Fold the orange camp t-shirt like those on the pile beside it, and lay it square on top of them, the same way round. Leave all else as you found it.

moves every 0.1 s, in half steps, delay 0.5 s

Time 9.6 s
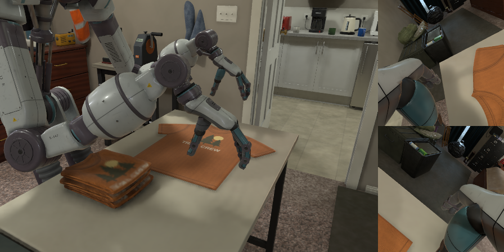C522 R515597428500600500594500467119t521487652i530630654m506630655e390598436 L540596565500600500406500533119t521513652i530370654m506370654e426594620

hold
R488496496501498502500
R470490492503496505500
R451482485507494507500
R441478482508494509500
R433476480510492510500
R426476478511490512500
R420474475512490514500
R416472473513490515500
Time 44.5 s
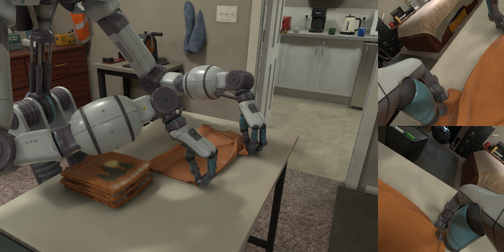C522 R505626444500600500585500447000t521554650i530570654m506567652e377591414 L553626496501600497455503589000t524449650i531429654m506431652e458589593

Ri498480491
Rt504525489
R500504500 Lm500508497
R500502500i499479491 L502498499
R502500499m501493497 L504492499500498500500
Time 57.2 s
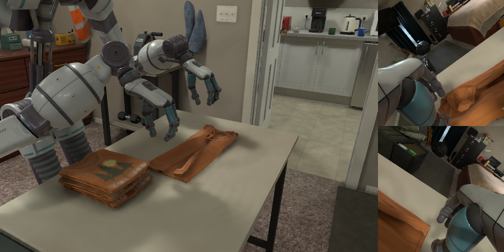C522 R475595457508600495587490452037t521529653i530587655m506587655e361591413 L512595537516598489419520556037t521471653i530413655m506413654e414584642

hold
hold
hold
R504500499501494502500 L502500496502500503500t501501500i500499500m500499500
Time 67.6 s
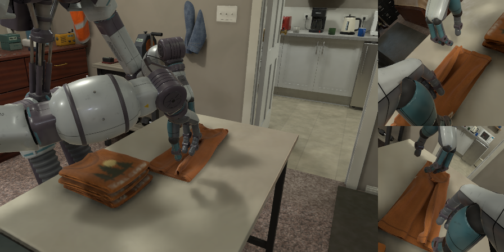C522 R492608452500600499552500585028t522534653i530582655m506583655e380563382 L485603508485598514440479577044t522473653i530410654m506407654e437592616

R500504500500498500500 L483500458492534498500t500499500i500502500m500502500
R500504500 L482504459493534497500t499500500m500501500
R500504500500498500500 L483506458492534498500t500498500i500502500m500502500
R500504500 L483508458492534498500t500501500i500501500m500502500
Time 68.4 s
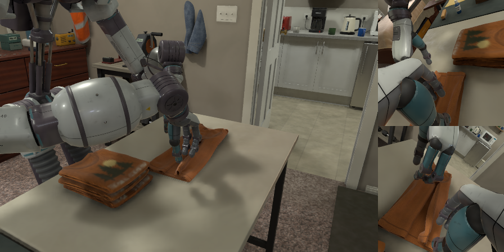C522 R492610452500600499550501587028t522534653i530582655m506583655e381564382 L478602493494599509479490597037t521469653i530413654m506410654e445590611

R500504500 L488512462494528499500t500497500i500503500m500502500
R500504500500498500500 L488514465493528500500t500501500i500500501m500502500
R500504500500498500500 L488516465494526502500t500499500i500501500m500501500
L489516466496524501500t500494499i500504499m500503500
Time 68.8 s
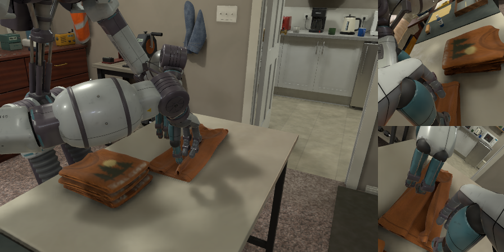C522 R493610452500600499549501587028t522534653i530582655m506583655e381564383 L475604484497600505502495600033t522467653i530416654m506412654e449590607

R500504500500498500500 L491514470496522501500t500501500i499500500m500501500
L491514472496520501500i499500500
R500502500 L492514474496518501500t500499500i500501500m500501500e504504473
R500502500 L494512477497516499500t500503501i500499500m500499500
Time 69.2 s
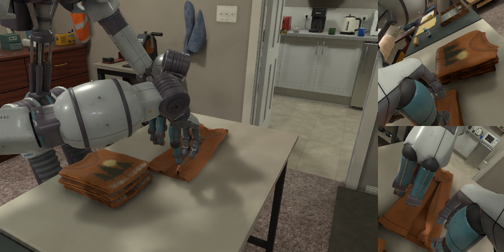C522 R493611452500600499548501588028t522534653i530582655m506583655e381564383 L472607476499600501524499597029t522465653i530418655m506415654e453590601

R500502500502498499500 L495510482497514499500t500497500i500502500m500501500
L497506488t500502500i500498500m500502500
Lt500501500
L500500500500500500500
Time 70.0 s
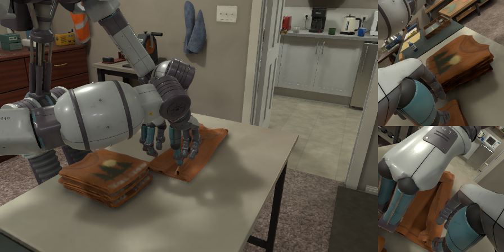C522 R493612452500600500546500589028t522534653i530582655m506583655e381564383 L469612466499600497546503589026t522465653i529419654m506417654e456590592

R501514502 L499506503498500501500
R501520502 L499512506
R502522503 L499514506498500501500
R503524501 L500520507498500501500
R504528502 L499522506
R503528501 L501526504498500501500
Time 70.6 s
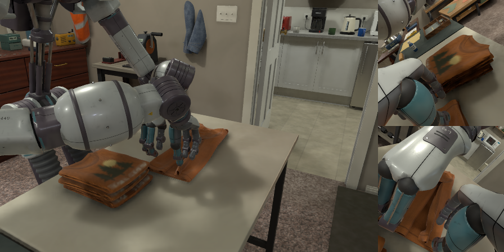C522 R493612452500600500546500589028t522534653i530582655m506583655e381564383 L470612466499600497546503589028t522466653i530418654m506418654e456590592

R502528503 L499530503
R501526502 L499532503498500501500
R501526502 L499534503
R503520501 L501530502
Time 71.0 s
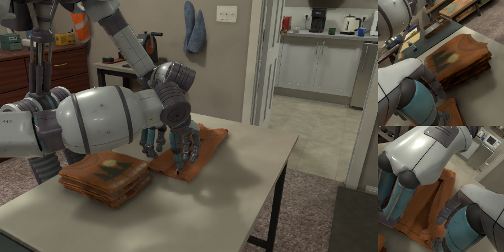C522 R493617453500600500546500589028t522534653i530582655m506583655e381566385 L469615467498600496546504589028t522466653i530418654m506418654e455590594

R502518499502500499500 L500524500
L499514498t500498500
R499508498 Lt500494499i500503500m500502500
Rt499501500i500501500 Lt501491498i500505499m500503499
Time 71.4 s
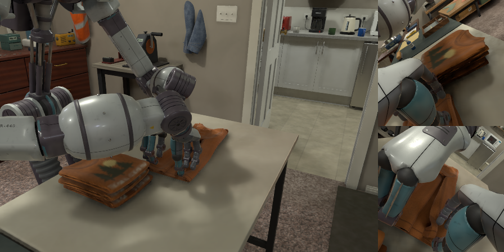C522 R494622453500600500546500589028t522534653i530582655m506583655e381568386 L469621468497600495546506589028t522466653i530418654m506418654e453591595

L502508499t501492498i500505499
Lt501496500
Ri500502501 Lt500501501i500499501
Rt500502500i500500501m500498500 Lt500500501i501500500
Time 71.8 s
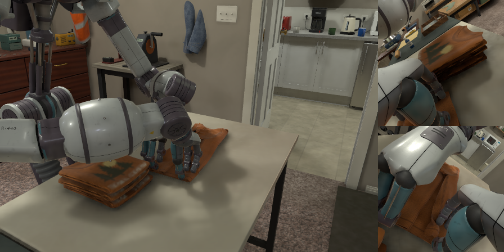C522 R494625453501600501546499589028t522534653i530581654m506582654e381569387 L469625468497600495546506589027t522466653i530418654m506418654e451592596

Rt500505499i500498500 L503506501t500495499i500504499m500503500
R501508502t501515496i500492497m500495498 Lt501491498i500507498m500504500
Rt502525492i500484495m500491497 L504506502t501488496i499509498m500505499
R501506502t503528490i500482494m500490497 Lt502485495i500510497m500506498
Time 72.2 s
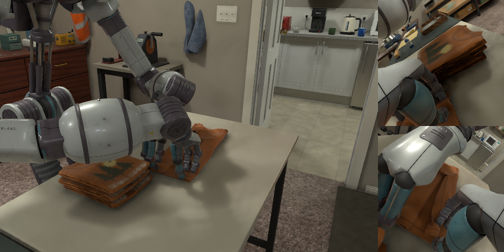C522 R494625453501600501546498589027t521534653i530581654m506582654e381569387 L469625468497600495546506589016t522458651i530423653m506421653e451592596

Rt503521492i500486496 Lt502487495i500509497m500506498
R501502502t503518492i499486495m501494498 L501502502t502483493i500512496m501507498
R502504503t503519492m501494498 L502502503t502482492i499513495m501506498
R502504503t502520492i499485495m501493498 L502504503t502479492i499515495m501506498
R502504503i500484494m500493498 L502504503t502479491m500507498
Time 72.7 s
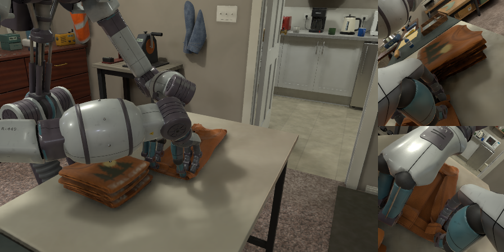C522 R494626454501600501546498589007t522547650i530574652m506577653e381569387 L469625468497600495546506589005t522451650i530428652m506425653e451592596

Rt503521491i500483494m500493498 L501504504t503478491i500516494
R502504503t503522491i499482494m500493498 Lt503477490i500518493m500508497
Rm500493497 L502506503
R502506503t503523490i499482493m500493497 L502506503m500508497
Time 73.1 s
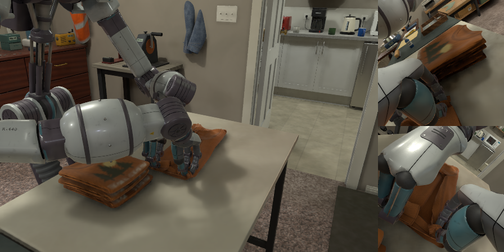C522 R494626454501600501546499589000t522552649i530572652m506572652e381569387 L470625469497600495546506589000t523449649i530429652m506429652e451592597

R502506503t503524489i500481492m500492497 L503506505
Lt503476490
Rt503525489m501494498 Li500519493m501508497
hold
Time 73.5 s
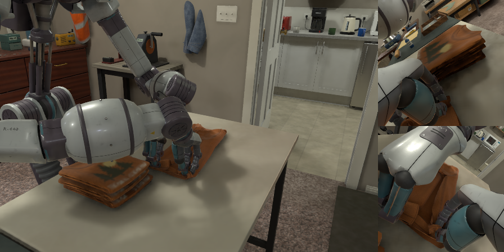C522 R495625454501600501546499589000t523552650i530571653m506571652e382569388 L470625469497600495546506589000t522448650i529429653m506430652e451592597

Lt503476489m501509496
Ri498481492m500494497 Lt503475489i499519492
Rt502525489 Lm501509496
hold
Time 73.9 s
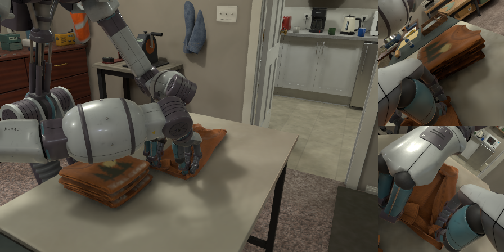C522 R495625455501600501546499589000t523552650i531570653m505567652e382569388 L470625470497600495546506589000t522448650i529429653m505430653e451592598

Ri498480492 Li499520492
hold
Rt503525489
Lm500510496
hold
Rt503526488
Lt503474488
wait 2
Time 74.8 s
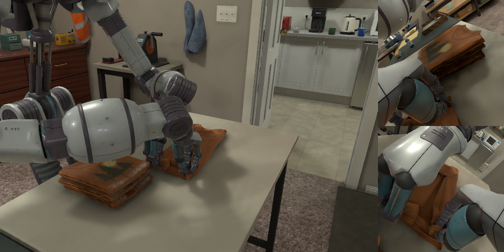C522 R495625455501600501546499589000t522552651i529571654m505566652e382569388 L470625470497600495546506589000t523448651i532430654m506431653e451591598

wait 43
L501506502
R503500501498500501500 L501500502
R502492503 L501494502
R503486505497500502500 L502486503
R505480507i500479491 L502480503
R506478508 L501478504
R502478511498500501500 L501478504m501509496
R502476511497500502500m501494498 L502476506
R505474511 L505474507502498499500
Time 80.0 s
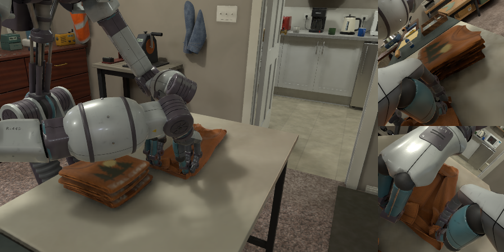C522 R495624456500600501546499589000t522552651i529571654m506566652e383569388 L470624470497600495546506589000t523448651i532430654m506432653e451591598

R509474513497498502500 L504472509
R509472516497498502500 L506472513
R508470519495500503500 L509470516498500501500e504496509
R509468520495500503500 L511468519
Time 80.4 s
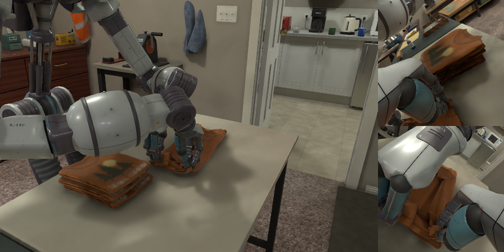C522 R496620457499600499546501589000t521552651i528571654m506566652e385568388 L471620471497600495546506589000t523448651i532430654m506432653e453591598

R513466525494500502500 L509466523497500502500
R514464527494500502500 L514466527497500502500
R517464532495500503500 L514466531496500505500
R517466535495500503500 L518466536495500503500
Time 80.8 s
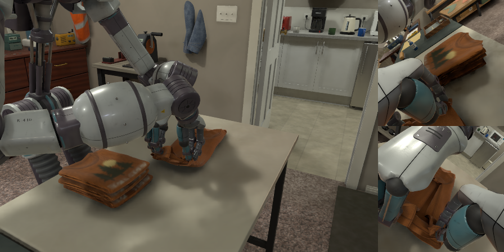C522 R497615459498600497545504589000t521552651i528571654m506566652e389567388 L472615472498600495545505589000t523448651i532430654m506432654e455589599

R519466538493500505500 L519466538493500505500
R519466542493500505500 L519468542493500505500
R522466546491500504500 L522468546492500506500
R523470547491500504500 L526470548492500506500
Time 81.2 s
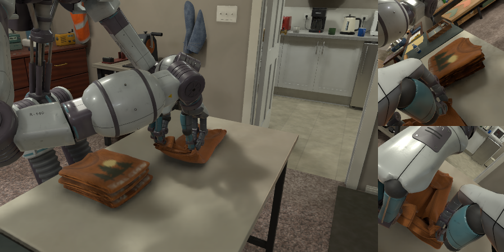C522 R500607464497600492545508589000t521552651i528571654m506565652e395566389 L474607477497600493545508589000t523448651i532430654m506432654e456588603

R524472549491500504500 L526472548492500506500
R527474550491500504500 L526476548489500505500
R526480552489500505500 L525480551489500505500i497520491e482488544
R526484552487500506500 L525486553490500507500
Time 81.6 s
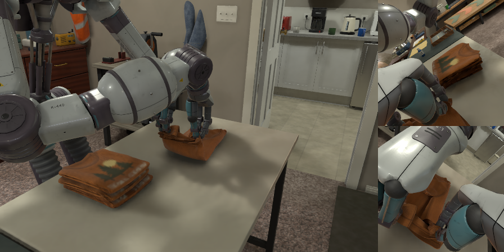C522 R504600472494599488545513588000t521552651i528571654m506565652e405565393 L478600485494599488545513589000t523448651i532430654m506432654e457585610

R527488554487500506500 L527490554490500507500
R527494557489500505500 L529496556487500506500
R528502558489500505500 L530502557487500506500
R528504558489500505500 L528508558490500507500
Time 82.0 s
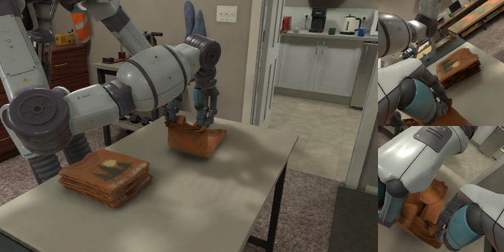C522 R508594481491598482544520587000t521552651i528571654m506565652e417564400 L483594494491598481544521587000t523448651i532430654m506432654e456581619

R530510557487500506500 L527512557490500507500
R529516556489500505500 L526518555490500507500
R527520554489498505500 L526520552489500505500
R525524551489498505500 L525526551489500505500
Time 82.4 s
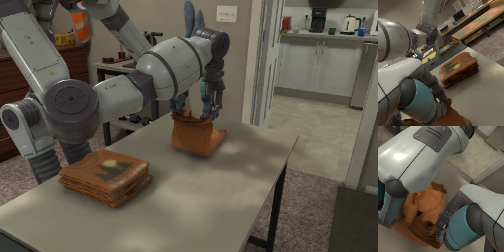C522 R513593492487596474543529585000t521552651i528571654m506565652e430562409 L488592505487595473543530585000t522447651i530430654m506432654e452579628

R523526547491500504500 L525526546491500504500
R521528544492500503500 L522528546492500506500
R518530541492500503500 L520530540493500505500
R519530538492500503500 L518532536493500505500
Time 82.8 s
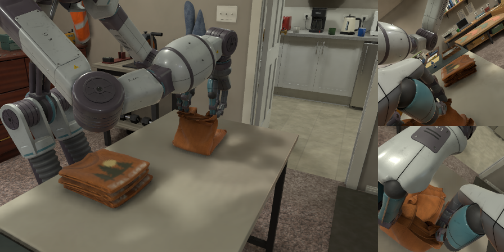C522 R519595503482592466542538582000t521552651i528571654m506565652e441559421 L493595516483593466541538583000t522447651i530430654m506432654e447576636

R517530535492500503500 L517530532492500503500
R516530530494500502500 L516530530494500502500
R514528527494500502500 L514528527495500503500
R511528524494500502500e515492529 L511528524497500502500
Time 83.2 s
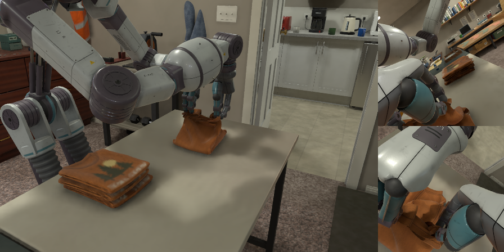C522 R523600512479589460540545580000t521552651i528571654m506565652e449558432 L498600525479589460540545580000t522447651i530430654m506432654e443576640

R511522519496498501500 L509524520497500502500
R510522518496498501500 L508522519497500502500
R507522517 L509522516
R507520514497500499500 L507522514498500501500
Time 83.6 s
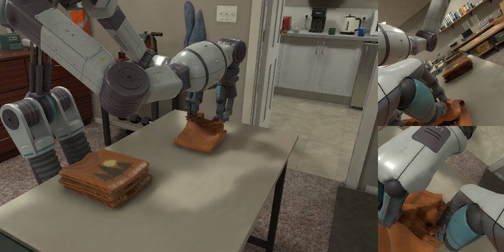C522 R526605518477587456539550578000t521552651i528571654m506565652e453558441 L501605531478587455539550578000t522447651i530430654m506432654e440577641

R506518513497500499500 L506520513498500501500
R503518512498500501500 L504518509498500501500
R502518511498500501500e506496513 L506516508498500501500
R503516508498500501500e509488506 L506514508498500501500
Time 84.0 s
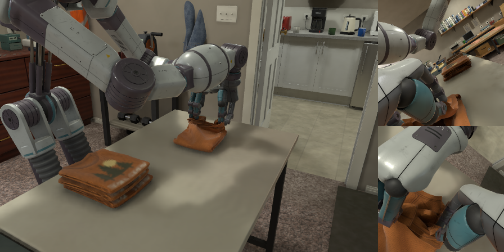C522 R529611522476585452538553576000t521552651i528571654m506565652e456556447 L503610536476585453538553576000t522447651i530430654m506432654e439577641

R505512507e512484504 L505512507498500501500
R505512507498500501500e511484502 L503514508
R505512507e513484501 L502512506497500499500
R503510505e510486500 L502510506
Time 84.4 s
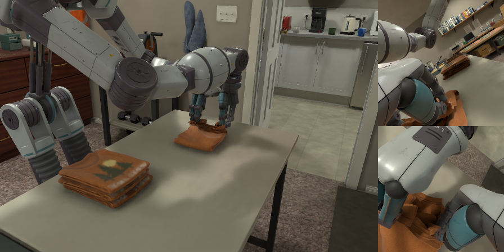C522 R530614525475584451537555575000t521552651i528571654m506565652e457556452 L504614538475584452537554575000t522447651i530430654m506432654e438578640

R501504502e506490498
R500502500500500500500
hold
R500500500
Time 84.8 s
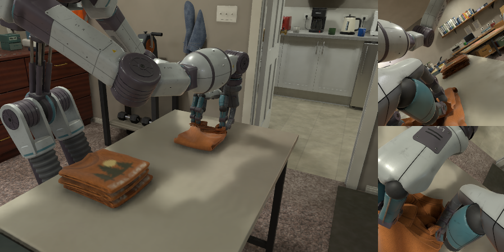C522 R531617526475583450537556574000t521552651i528571654m506565652e459554453 L505617539475583451537556574000t522447651i530430654m506432654e438579639

hold
hold
hold
hold
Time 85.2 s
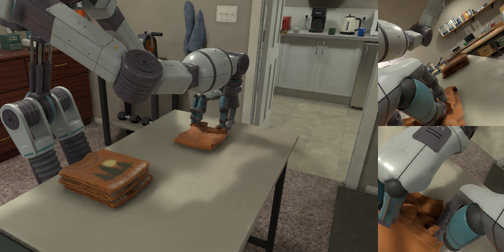C522 R531618527475582449537557574000t521552651i528571654m506565652e460551453 L505618540475583450537556574000t522447651i530430654m506432654e437579639

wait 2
R501500502t504523490i501480493m500495498 L499500503t503477490i499518493m500508496
R503502505t502511496i501488496m500500499e509486499 L502500506t501489496i499510496m500503498
R503502508t500496501i501499500m500506502e513480498 L503500508t500505501i500500499m500497500
R505500507t500493502i501501500m500507502e513478498 L505500507t500508502i500498501m500496501
R503500508t500488502i501505500m500510503e510482500 L505502507t500512502i500494501m500493501
R505500507t500492501i501503500m500504501e511480502 L505500507i500496501m500496501
R505502514t500493500i500505500m500504500e513482508 L506502513t500507501i500495500m500495500
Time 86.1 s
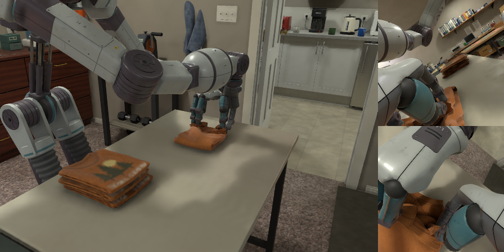C522 R531618527474582450537557574000t521552651i528571654m506565652e460552453 L505618540475583450537556574000t522447651i530430654m506432654e437579639

R508502519t500499500i500501500m500501500e515482514 L508502519t500501500i500499500m500499500
R510502522t500498500i499503500m500503500e514480520 L510504522t500502500i500497500m500497500
R512502521e512480521 L510502522t500501500i500499500m500499500
R510500522t500498500i500503500m500503500e510486522 L510504522t500502500i500497500m500498500
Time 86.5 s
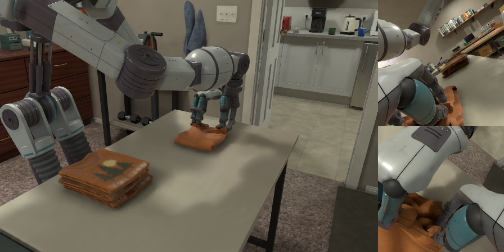C522 R532618528475582449537557574004t521547652i530571654m506571654e463548453 L506618541475583450537556574004t522453652i530429654m506429654e438579640

R510502522 L510504522i500499500
R509500523t500498500i500502500m500502500 L512500521t500502500i500498500m500498500
R512498521502500499500 L512496521
R510500522m500501500 L512498521503500501500
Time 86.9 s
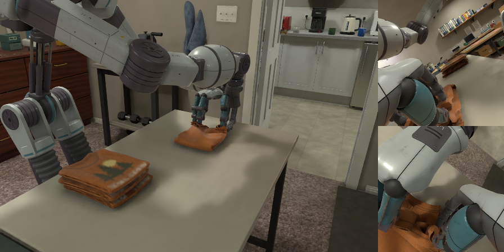C522 R533618531474582449537557574016t521539653i530576654m506576654e466544456 L507618544475583450537556574016t522461653i530424655m506424655e438578640

R510500522502500499500t500499500i500501500m500501500 L510500522t500501500i500499500m500499500
R510498522t500499500m500501500 L510498522502500499500t500501500i500499500m500499500
R512496521503500498500t500498500i500502500m500502500 L510496522502500499500i500499500m500499500
R508484519507500495500 L510484518505500497500t500502500i500498500m500498500
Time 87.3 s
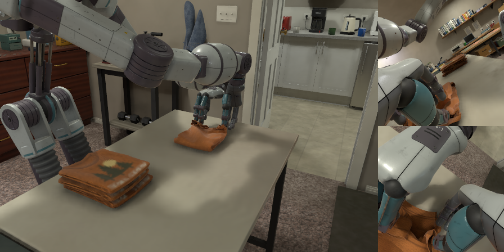C522 R535619536474582449537557574021t521537653i530579654m506579655e467542461 L509619549475583450537556574021t521463653i530422655m506421655e439577641

R508472512508500494500t500498500i500502500m500502500e506482481 L506470513509500496500m500499500
R506462508510500493500e507478471 L506462508513500494500t500502500i500498500m500498500
R506460508511500495500t500498500i500502500m500502500e505480472 L505462507513500494500
R504464509514500495500e506480469 L503464508511500495500t500502500i500498500m500498500
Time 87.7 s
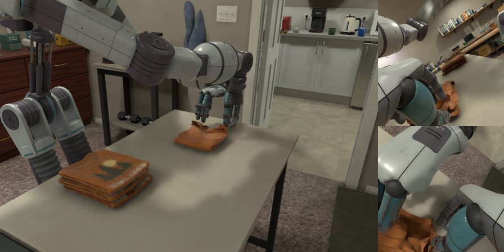C522 R537618540474583450537556574023t521536653i530580654m506580655e468541466 L512618553475583451537555574023t521464653i530420655m506420655e440575643

R502464503513500494500t500498500i500502500e507472461 L502462511511500495500i500499500
R494456477514500493500m500501500e498476431 L497458514513492494500t500502500i500498500m500498500
R483452451515500494500t500498500i500502500m500502500e485492401 L487458516515482494500i500499500m500499500
R477450428517502493500e473502383 L479458519518476495500t500502500i500498500m500498500
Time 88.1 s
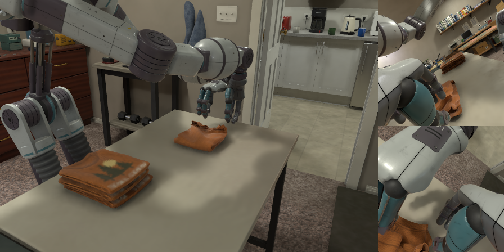C522 R539615543477586454539552576027t521534653i530582654m506582655e469538464 L513615556477586454538552577027t521466653i530418655m506419655e441572646

R475448428519502492500t501498500m500502500e467504385 L480456516518474495500i500499500m500499500
R476446427519500492500t501498500i500502500m500502500 L482454517517474493500t500503500i500498500m500498500
R478454433515500494500 L482462517515478494500
R487472456511500498500t500499500 L489474512509486496500
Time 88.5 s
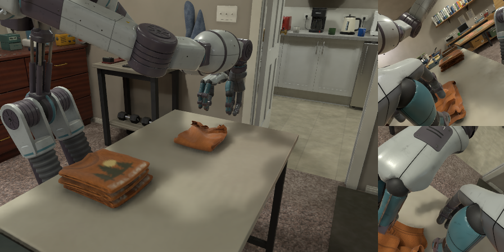C522 R540607545481590461541544580031t521532653i530584654m506584655e470534456 L514607558481590461540543581030t521467653i530417655m506417655e442566651

R496486483 Li500499500
R500502500
hold
hold
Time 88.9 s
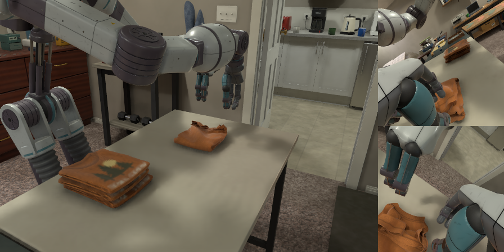C522 R536597532487595472543531585035t521531653i530585654m506586655e464534433 L511599562490595471527531591034t521469653i530415655m506415655e435558663

L499500498t501500500
hold
R499498498 L498500497
R499500498
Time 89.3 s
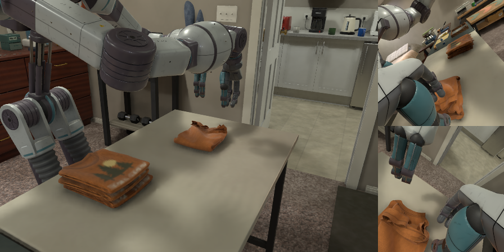C522 R533592525489597478544524587037t522529653i530587654m506587655e460535425 L509595564495597476520524595037t521471653i530413655m506414655e432554667

hold
hold
hold
B499500500
